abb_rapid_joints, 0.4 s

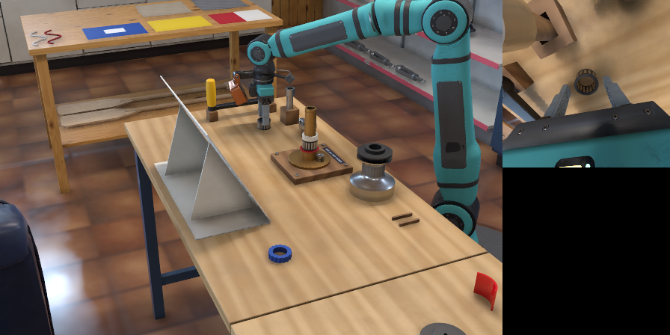R joints 32 4 106 0 70 -33, 589 -332 857, 0 0 -100, -1 100 0, 62. Camera 884 1492 1648, -12 -88 -47, -99 15 -2
MoveAbsJ [32.2,4.4,105.8,-0.1,69.7,-33.0], vmax, fine, tool0;
g_MoveTo 62.3;

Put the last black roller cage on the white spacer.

MoveAbsJ [32.2,4.7,106.7,-0.1,68.4,-33.0], vmax, fine, tool0;
